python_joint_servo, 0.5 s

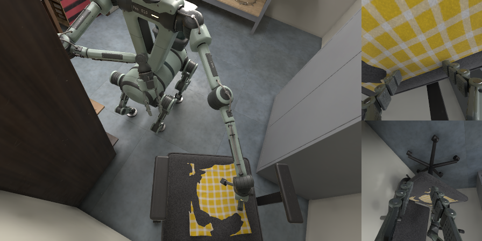R joints 72 7 -94 120 -144 75 -116, 392 206 617, 40 51 -77, -79 62 0, 40. L joints 64 48 -64 13 59 -66 72, 532 768 480, -7 36 -93, -98 -21 -1, 93. Torso joints 141. Camera 821 443 1373, -50 -11 -86, -44 89 14
right.servo_j([1.252, 0.122, -1.639, 2.091, -2.518, 1.306, -2.017])
right.gripper.move(0.040)
left.servo_j([1.120, 0.840, -1.123, 0.222, 1.036, -1.158, 1.249])
left.gripper.move(0.093)
torso.move(0.141)

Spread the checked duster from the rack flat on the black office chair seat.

right.servo_j([1.252, 0.121, -1.639, 2.088, -2.517, 1.305, -2.018])
left.servo_j([1.147, 0.802, -1.229, 0.109, 1.143, -1.109, 1.181])
left.gripper.move(0.092)
